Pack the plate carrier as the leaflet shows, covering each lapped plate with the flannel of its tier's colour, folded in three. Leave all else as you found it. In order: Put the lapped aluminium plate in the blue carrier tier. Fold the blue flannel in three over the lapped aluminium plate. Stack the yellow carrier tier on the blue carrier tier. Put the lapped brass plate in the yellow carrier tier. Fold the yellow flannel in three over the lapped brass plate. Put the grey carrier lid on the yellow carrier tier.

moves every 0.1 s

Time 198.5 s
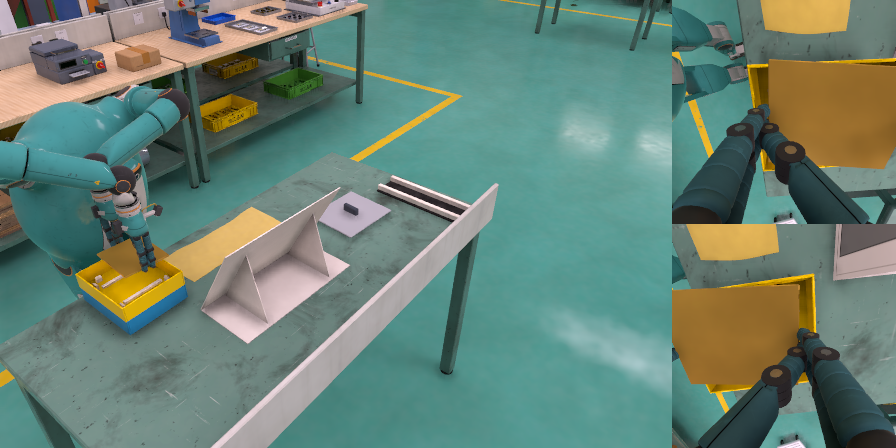C535 R368721527502600500575498434000t500523643i512523658m488523657e306631501 L345724547504600499574496433000t500476642i512477657m488477657e379651614

R480515494502491504500i499446478 L498506470496491497500i499551480
R485521502 L507512483496495497500i499551480
R489517507 L513508490i499551480
Li499551480
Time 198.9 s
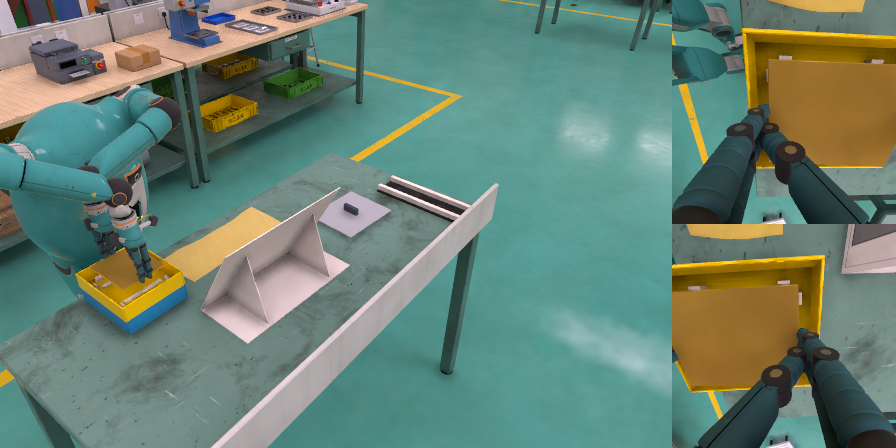C535 R367727524502600500579499438000t500523643i512523657m488523657e304635498 L342730543504600498578496437000t500476642i512477657m488477657e374655608

Ri499445477 Li499551480
Ri499446478 L514494492i499551480
Li499551480
Ri499446477 Li499551480
R490504508i499446478 L515495492i499551480
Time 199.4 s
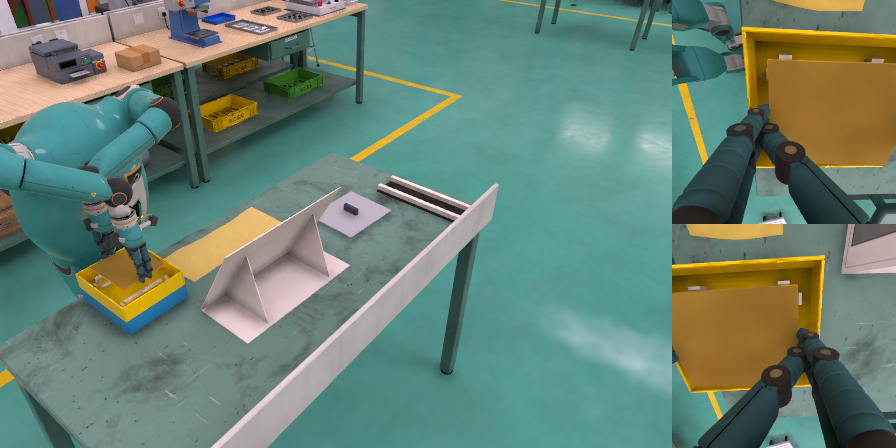C535 R367727524502600500579498438000t500523643i512522657m488523657e304635498 L342730543504600498578496437000t500476642i512477657m488477657e374655608

R490510507 L515498491i499551480
R490516506i499446477 L515502491i499551480
R490520505i499447478 L515506491i499551480
R489520506 L515509492i499551480
